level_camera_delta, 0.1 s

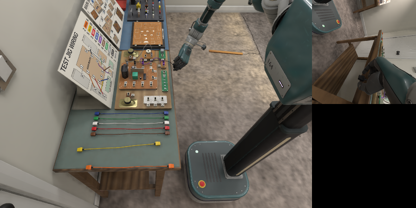R 128 799 836, -63 77 0, 1 1 -100, 15, tips 15 26 125, 15 68 126, 6 43 74, -10 41 66, -21 39 59. Base. Camera 1550, 1 82 57, 100 -1 0

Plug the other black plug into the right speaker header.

R499498500503504492500t500500500i500500500m500500500r500500500l500500500 B500500500
